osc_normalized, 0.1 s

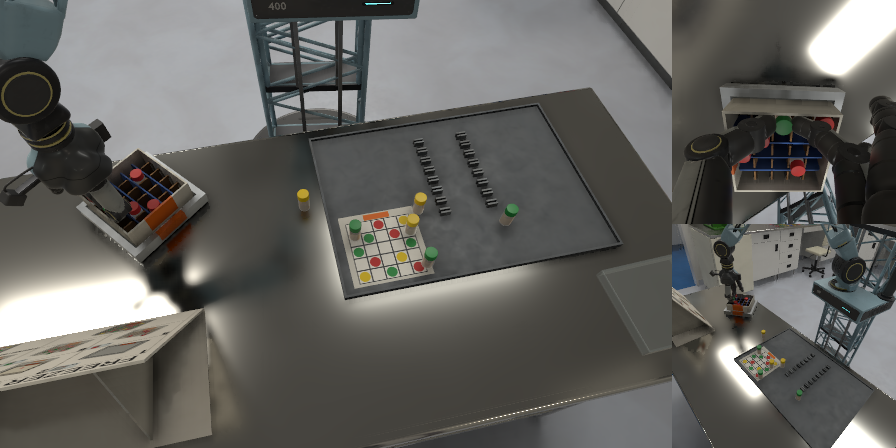R 595 -341 948, -2 -3 -100, -64 -77 4, 14, tips 0 -20 175, 30 100 174, 0 17 178, -30 103 174. Camera 1022 31 1583, -51 2 -86, 4 100 0

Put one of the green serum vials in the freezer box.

[0.000, 0.000, 0.000, 0.000, 0.000, 0.000, 0.98, 0.000, -0.035, 0.010, 0.000, 0.000, 0.000, 0.000, 0.053, 0.019, 0.000, -0.006, 0.006]
